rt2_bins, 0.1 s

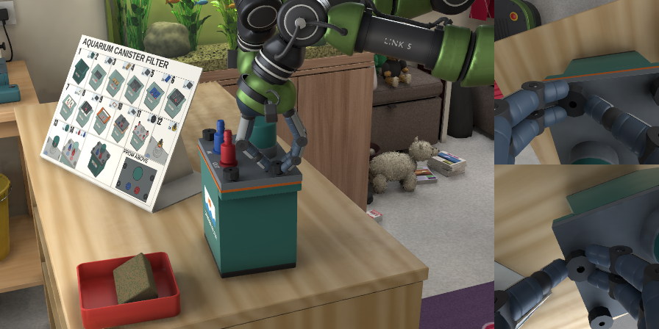R 667 -109 207, 6 11 -99, 4 99 12, 13, tips 0 -15 144, 12 16 145, -12 15 146. L 638 65 207, -13 -3 -99, 99 -9 -13, 12, tips 0 14 142, 12 -15 145, -12 -15 145. Base. Camera 736 1124 672, -4 -91 -40, -100 6 -2

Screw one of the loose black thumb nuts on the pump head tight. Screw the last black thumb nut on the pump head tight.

0 128 128 128 128 128 128 254 128 123 131 128 132 130 128 132 130 128 128 128 128 128 128 255 128 134 133 128 123 131 128 123 132 128 128 128
